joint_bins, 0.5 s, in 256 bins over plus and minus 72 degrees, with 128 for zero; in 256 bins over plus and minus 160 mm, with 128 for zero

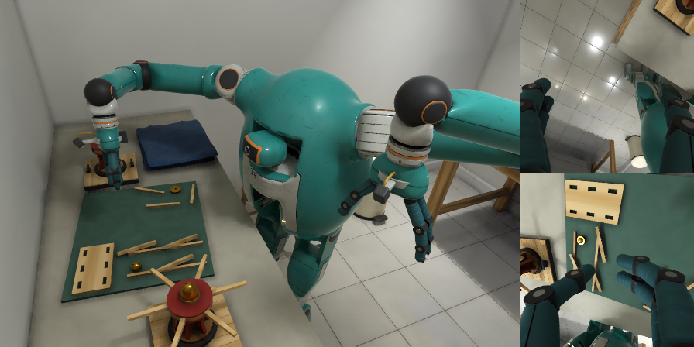R joints 47 80 -28 115 -85 84 -24, 419 -296 205, 16 26 -95, -36 -88 -30, 25, tips 0 -24 146, 12 19 147, -12 18 147. L joints 117 110 -80 125 -58 105 -48, 271 368 367, 0 0 -100, 0 -100 0, 126, tips 0 75 145, 12 -74 147, -12 -74 147. Torso joints 487. Base. Camera 769 502 792, -63 -53 -57, -66 75 4

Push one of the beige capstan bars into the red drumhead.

124 104 112 124 100 112 122 41 128 135 129 128 127 129 128 129 129 128 128 128 128 128 128 128 255 128 128 128 128 128 128 128 128 128 128 128 128 128
